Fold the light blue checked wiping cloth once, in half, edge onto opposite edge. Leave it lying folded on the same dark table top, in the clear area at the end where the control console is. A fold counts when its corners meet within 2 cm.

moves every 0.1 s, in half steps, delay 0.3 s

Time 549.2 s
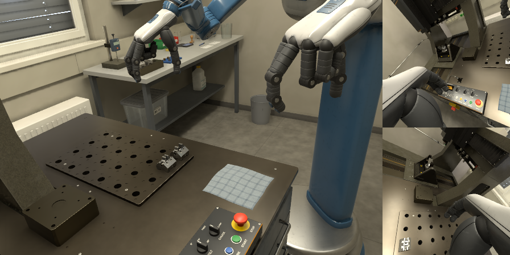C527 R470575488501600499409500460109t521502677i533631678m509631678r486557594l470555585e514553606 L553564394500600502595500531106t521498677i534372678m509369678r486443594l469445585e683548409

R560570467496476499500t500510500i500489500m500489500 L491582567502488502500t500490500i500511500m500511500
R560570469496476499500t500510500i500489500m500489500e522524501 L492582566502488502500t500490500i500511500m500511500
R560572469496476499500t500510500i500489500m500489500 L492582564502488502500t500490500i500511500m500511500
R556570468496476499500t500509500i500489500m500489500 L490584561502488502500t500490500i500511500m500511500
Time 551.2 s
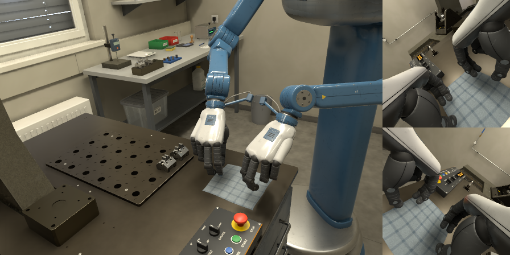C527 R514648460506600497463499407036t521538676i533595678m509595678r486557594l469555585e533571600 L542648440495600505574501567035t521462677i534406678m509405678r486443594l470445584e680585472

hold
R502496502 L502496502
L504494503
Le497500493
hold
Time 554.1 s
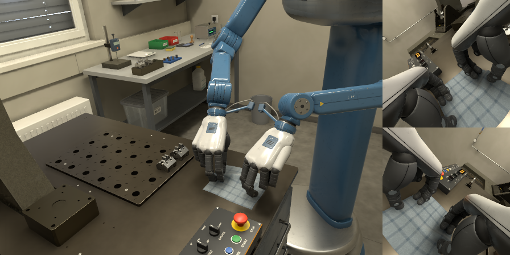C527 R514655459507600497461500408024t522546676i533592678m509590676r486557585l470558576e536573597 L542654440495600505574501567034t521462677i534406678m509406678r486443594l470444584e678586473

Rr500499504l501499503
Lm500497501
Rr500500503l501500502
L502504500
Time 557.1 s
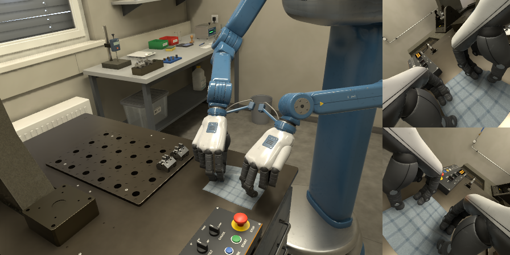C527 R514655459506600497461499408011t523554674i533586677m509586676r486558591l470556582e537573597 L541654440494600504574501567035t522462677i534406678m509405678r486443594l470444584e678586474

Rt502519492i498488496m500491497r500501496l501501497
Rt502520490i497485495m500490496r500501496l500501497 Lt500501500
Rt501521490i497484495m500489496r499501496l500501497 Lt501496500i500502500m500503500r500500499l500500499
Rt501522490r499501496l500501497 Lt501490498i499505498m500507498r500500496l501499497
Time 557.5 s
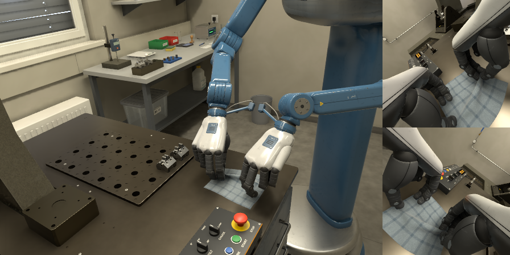C527 R514655459506600496461499408000t524565671i533582676m508577673r486558585l470557577e537573598 L541654440494600504574502567036t521462676i534406678m509405678r486443594l470444584e678586474

Ri497484494m499489495 L504502503t502483496i499509498m499510497l501499496
Rt502524489i497483494m499488495r500502498l500501498 Lt502475493i498513497m499513496r500500496l501499496
L502500502t503471489i498515496m499514495r500500496l501499497
Rr500502499 L502500502t502476491i499513496m500513496r500500496l501499497
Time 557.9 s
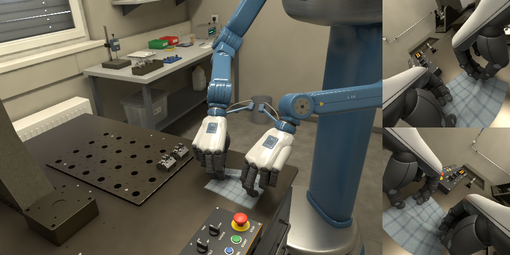C527 R514655459506600496461499408000t524564671i533581677m508576674r486559581l469559573e537573598 L542655440495600504574501567021t522453674i533411676m509411676r486443591l470444582e679586474

R504504503502500498500t502525488i497482493m500488494 L502502502i499510497m500510497r500499496l500499497
Rt502526488r499501499 L502504502t501487495i499511497m500508498r500499496l500499497
Ri496482493 L502504502t502485494i498513496m499509497r500499496l500499497
Lt502483493i498514495m499510496r499499496l500499497
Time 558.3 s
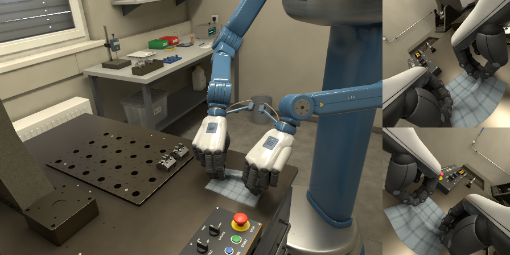C527 R514655459506600496461499408000t524564672i534581677m508575675r486561580l469559572e536573597 L542655440494600504574501567000t524433668i532420675m508423673r486443586l470442577e679586474

Lt502482492i498515495m499510496r499499496l500499497
Ri496481493m500488494 Lt502482492m500509496r499499497
Lt502482492i497516495m500508497r500498498
L502504502t502481491m500507497
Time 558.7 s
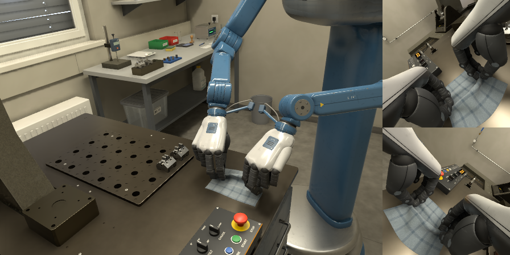C527 R514655459506600497461499408000t525565672i534581677m508575675r485561580l469559572e536573597 L542655440494600504574502568000t524432669i533421676m508428672r486441581l469441574e679586474

Rt501527487m499487493 Lt502480491i497517494m500507497r500498499
Lt502479491m500508497
Li497517493
Lt502478489i496518493m499508496
L501504504t501477489m499508496
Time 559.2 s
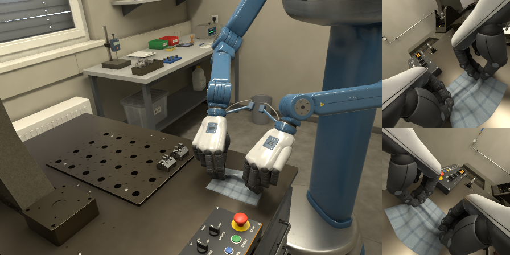C527 R514655459506600497461499408000t525564672i534580677m508574675r485561580l469559572e536573597 L542655440494600504574502568000t524433671i534422677m508431673r486439579l469441572e679586474

hold
Li495519493m500507497
Lt502477489
Lm500507496
Lt502475488i494520492m499507496
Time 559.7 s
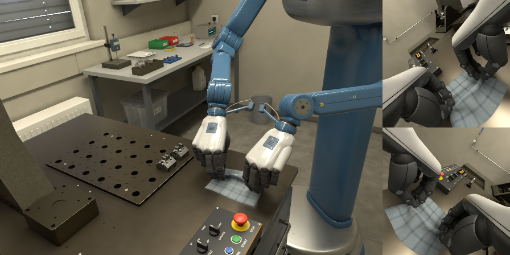C527 R514655459506600497461499408000t525564672i534581677m508574675r485561580l469559572e536573597 L542655440494600504574502568000t524432671i535423678m508434672r486439579l469441572e679586474

hold
Lm499507496
Ri496481492 Li496521491m500507496
hold
hold
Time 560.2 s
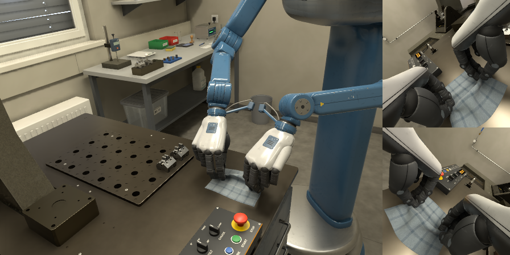C527 R514655459506600497461499408000t525564672i534581678m508575675r485561580l469559572e536573597 L541654441494600504574502567000t523432672i533422678m507435672r486439579l469441572e679586474

R503504505 Lt502475487
hold
hold
hold
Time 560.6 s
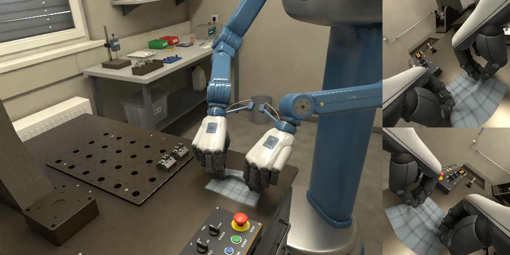C527 R514655459506600497461499408000t525564672i534581677m508575675r485561580l469559572e536573597 L542654440494600504574502568000t524432672i535423678m508436672r486439579l469441572e679586474

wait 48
R504496503 L501492504
R504490503 L501476504
R502482502 L500462502
R502480502 L500460502
R502486502 L502476502
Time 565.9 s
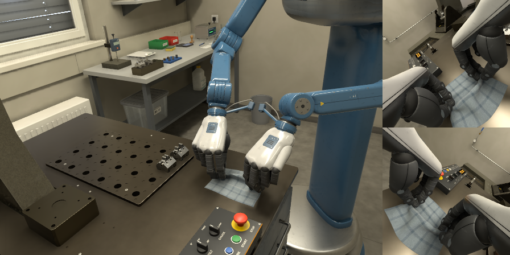C527 R515654459507600497461500408000t525564672i534581677m508575675r485561580l469559572e536573598 L542653440494600504574501568000t524432672i535423678m508436672r486439579l469441572e679586474

hold
hold
hold
L498496502500502500500t502476488
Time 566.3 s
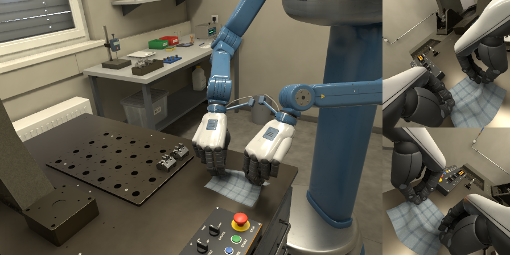C527 R515652459506600497461500408000t525564672i534581677m508575675r485561580l469559572e536572598 L542647440494600504574501568000t524432672i535423678m508436672r486439579l469441572e679586473

L496494501t501487494i496513495m500499500r500501502l501501502
L492494499500504500500t498509502i499497499m501485504r500502505l502503505
L490494498500506500500t497524505i499490500m501479505r500503511l501503507
L488494496500506502500t497526505i500489500m501482504r500502507
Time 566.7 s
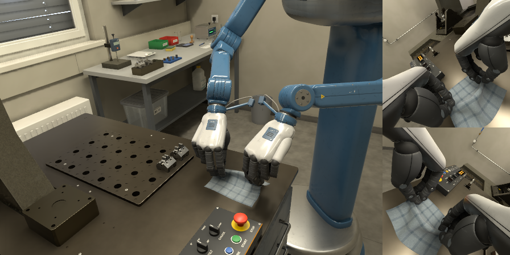C527 R514652459507600497461500408000t525564672i534581677m508575675r485561579l469559572e536572598 L541647440495600504574501567000t524432672i535422678m508435672r486439580l469441573e678586472

L490494496500506502500i500491500m501483504l500501503
L496494499r500500503l500500502
Ll500500502
Lr500500503l500500502
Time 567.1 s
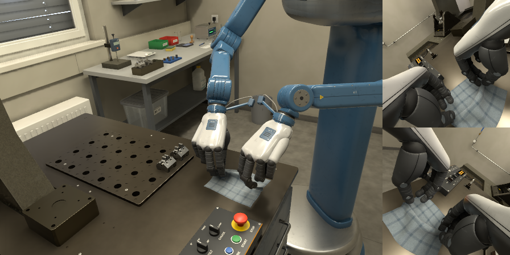C527 R514652459507600497461500408000t525564672i534581677m508575675r485561580l469559572e536572598 L538647439494600504577502563022t521456676i534411678m509414677r486442589l470444580e677585468

Lr500500503l500500503
hold
Ll501500502
L502500502t500502500i500498500m500498500
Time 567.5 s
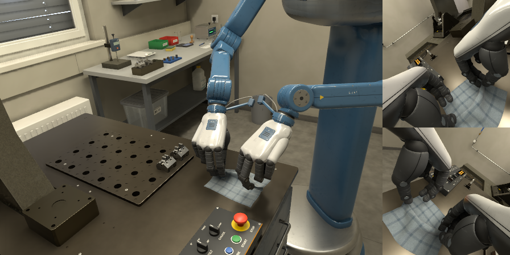C527 R515652459507600497461500408000t525564672i534581677m508575675r485561579l469559572e536572598 L538646439494600505578502563027t522458677i534410678m509409678r486443593l469444583e677585468

L503502505t500504500i500496500m500496500
L507506509
L507512509
L505518507
L502520502
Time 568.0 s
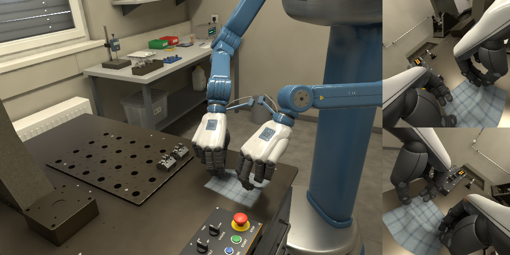C527 R514652459507600497461500408000t525564672i534581677m508575675r485561580l469559572e536572598 L539647440494600505577502563034t521461677i534406678m509406678r486443594l470444584e678585468

L502520502
L502514502
L502508502
hold
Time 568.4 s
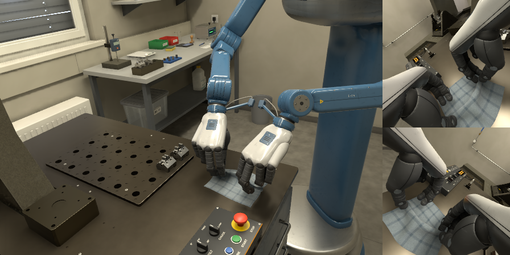C527 R514652459507600497461500408000t525564672i534581677m508575675r485561580l469559572e536572598 L539652440494600505577501563035t521462677i534406678m509405678r486443594l470444584e678586470

hold
hold
L502500502
L502502502
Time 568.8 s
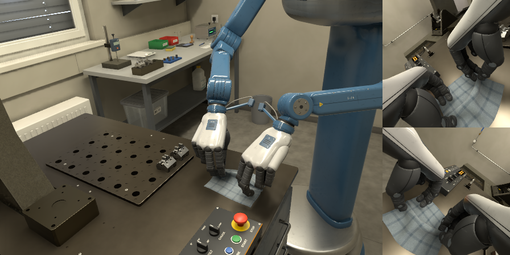C527 R515652459507600497461500408000t525564672i534581677m508575675r485561580l469559572e536572598 L539653440494600505577502563035t521462677i534406678m509405678r486443594l470444584e678586470

L502504502
L500504502
L500502502
L502504502
hold
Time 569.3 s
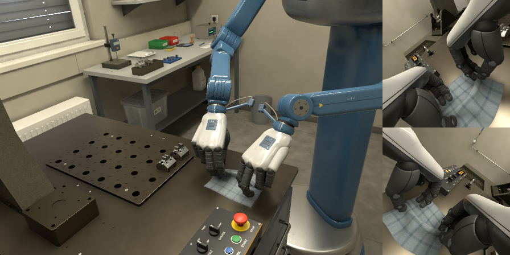C527 R514652459507600497461500408000t525564672i534581677m508575675r485561580l469559572e536572598 L539654440494600505577502563035t521462677i534406678m509405678r486443594l470444584e677586470

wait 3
Lt500496500i500503500m500503500
L502502502t500494500i500505500m500504500
Lm500504500
Lt500494500i500505500m500505500
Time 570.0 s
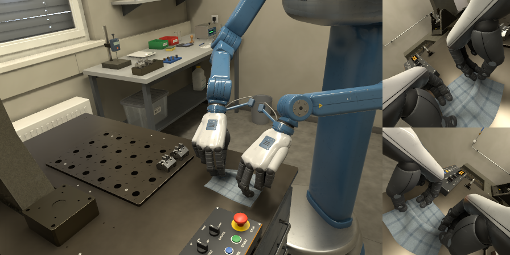C527 R515652459507600497461500408000t525564672i534581677m508575675r485561580l469559572e536572598 L539654440494600505578501563035t521462677i534406678m509406678r486443594l470444584e677586470

Lt500495500i500505500m500504500
Lt500495500i500505500m500505500
Lt500494500i499505500m500505500
Lt500494499i500505500m500505500
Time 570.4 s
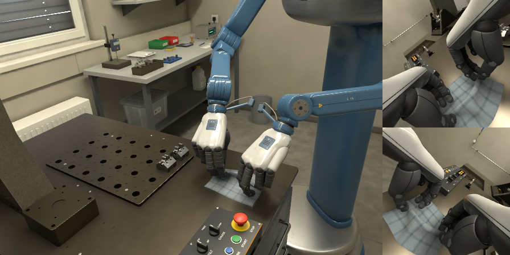C527 R514652459507600497461500408000t525564672i534581677m508575675r485561579l469559572e536572598 L539654440494600505578501563023t521457677i534413678m509412678r486443594l470444584e677586470

Lt500494499i500505500m500505500
Lt500494499i500505500m500505500
Li500505500m500504500
L504504503t500497500i500505500m500504500
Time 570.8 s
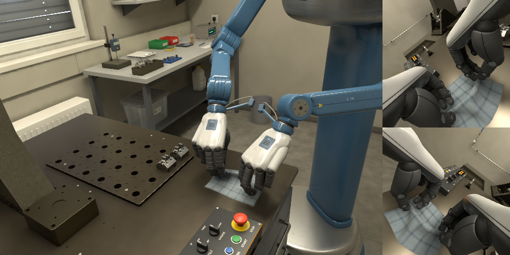C527 R514652459507600497461500408000t525564672i534581677m508575675r485561580l469559572e536572598 L539654440494600505578501563011t522451677i534419678m509418678r486443594l470444584e677586470

Lt500497501i500506500m500504501
Li500506500m500504501
Lt499495500i499506499m500504500
L504504503t499493499m500505500
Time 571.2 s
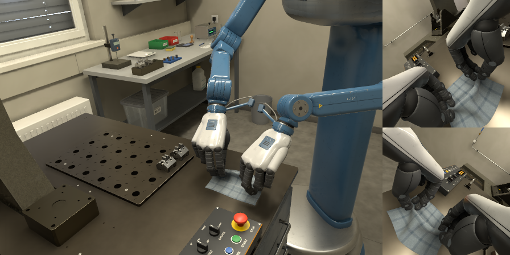C527 R515652459507600497461500408000t525564672i534581677m508575675r485561579l469559572e536572598 L539654440494600505578502563001t522447677i534425679m509424677r486443594l470444584e677586470

Lt499493499
Lt500491497i499504498m500503498
Lt502475491i497512496m499510495r500500496l500500497
Lt504461483i494519493m498516491
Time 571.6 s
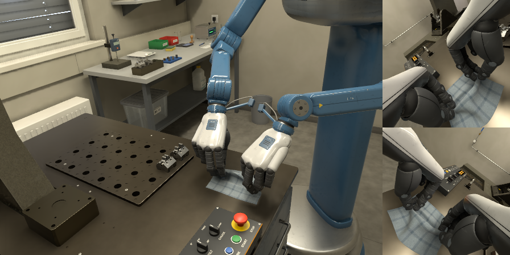C527 R514652459507600497461500408000t525564672i534581677m508575675r485561579l469559572e536572598 L539654440494600505577502563000t522445678i534429678m509428678r486443594l470444584e677586470

Lt505457480i493521491m498519489r500500496l501499496
Lr500500496l501499496
Lr500500496
Li493513494m501518490r500500496l500499497
Lr500499496l500499497
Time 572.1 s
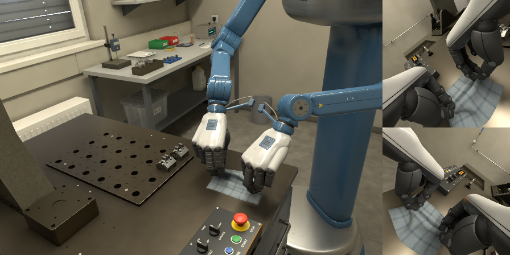C527 R515652459507600497461500408000t525564672i534581677m508575675r485561580l469559572e536572598 L539654440494600505577502563000t521440676i534435676m507428677r486443590l470444581e677586470

Lr500499496l500499497
Lr499499496l500499497
Lr499499496l500499497
hold
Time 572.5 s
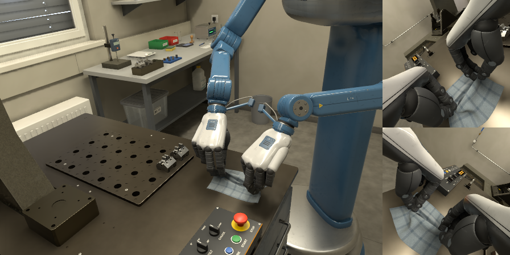C527 R515652459507600497462500408000t525564672i534581677m508575675r485561579l469559572e536572598 L539654440494600504577502563000t523440676i537434677m509428678r486442585l470442576e677586471

Lr500498498l500499498
hold
Lr500498499
hold
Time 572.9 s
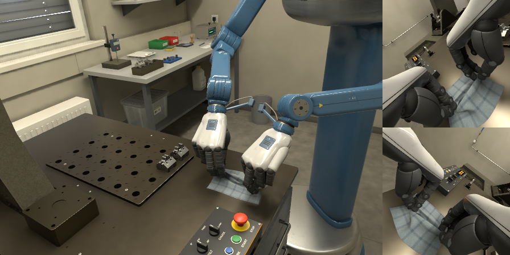C527 R515652459507600497461500408000t525564672i534581677m508575675r485561580l469559572e536572598 L539654440494600504577502563000t523440676i537434677m509428678r486441580l469441572e677586471

hold
hold
hold
hold
hold
hold
hold
hold
hold
hold
hold
hold
hold
hold
hold
hold
hold
hold
hold
hold
hold
hold
hold
hold
hold
hold
hold
L502504502
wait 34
R502492502 L502494502
R502486500 L502484502
R500484500 L502474502
R500486502 L502474502
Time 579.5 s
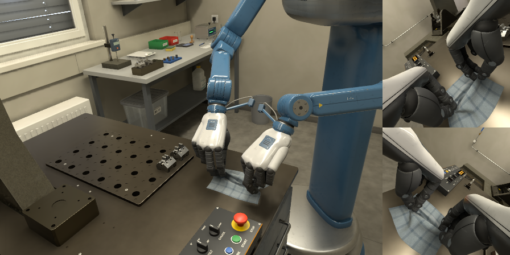C527 R515652459507600497461500408000t525564672i534581677m508575675r485561580l469559572e536572598 L539654440494600504577502563000t523439676i537434677m510427678r486439579l469440572e677586471

R502490502 L502482502
hold
hold
hold
